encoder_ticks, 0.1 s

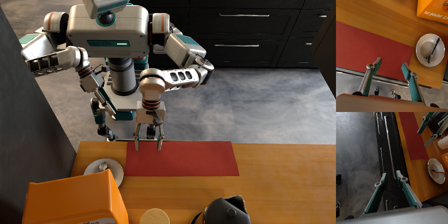R joints 115 21 -75 116 -135 90 -30, 580 63 955, 42 50 -76, 87 3 50, 31. L joints 115 31 -64 76 119 -125 -88, 773 238 978, 33 -8 -94, 9 -99 12, 70. Torso joints 136. Camera 1275 317 1791, -63 -1 -77, -1 100 0
3359,2292,1200,3371,508,3066,1711,31,3353,2397,1324,2918,3401,629,1047,70,136

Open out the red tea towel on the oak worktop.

3359,2292,1200,3371,509,3067,1710,31,3409,2236,1274,2669,3471,525,975,70,136
